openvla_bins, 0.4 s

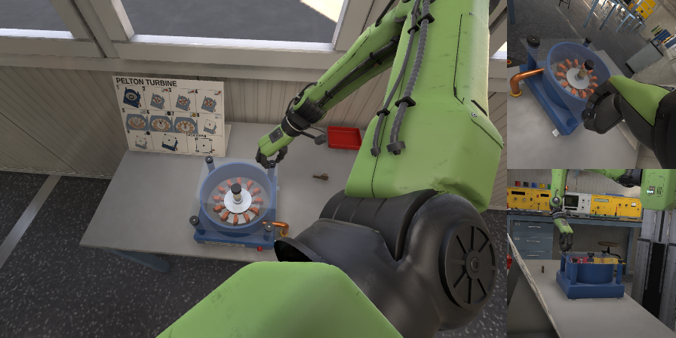R 61 -23 705, 6 47 88, -95 29 -9, 19, tips 14 30 124, 24 64 125, 6 63 125, -10 40 63. Base. Head -37 57. Camera 758, 0 -54 -84

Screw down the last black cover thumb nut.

128 129 129 123 146 170 8 129 135 126 127 125 127 127 126 127 128 128 124 128 128 128 128 128
